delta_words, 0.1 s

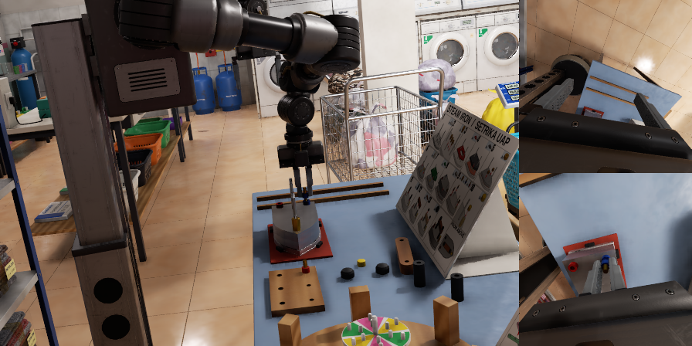R 55 488 1456, 0 100 0, 100 0 0, 15. L -32 254 1806, 0 100 0, 99 0 17, 110. Base. Camera 582, -3 28 96, 99 12 0

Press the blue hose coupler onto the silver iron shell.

R down 2 tipaway 0 close 6 L right 0 tipaway 0 B500500500
